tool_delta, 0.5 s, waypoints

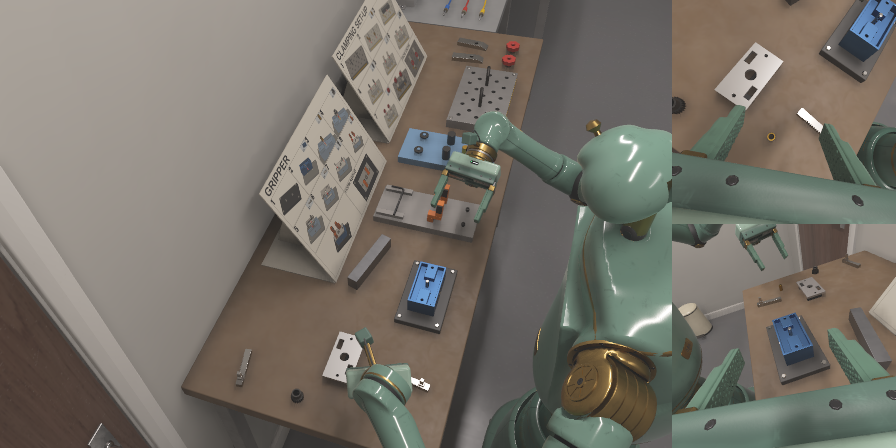R 189 1054 926, -46 38 -80, -87 -1 49, 90. L -2 1107 570, -4 80 60, 100 0 6, 80. Base. Camera 1219, -5 76 65, 100 7 0

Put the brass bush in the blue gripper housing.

R500500500 L466493528502499498500 B500500500
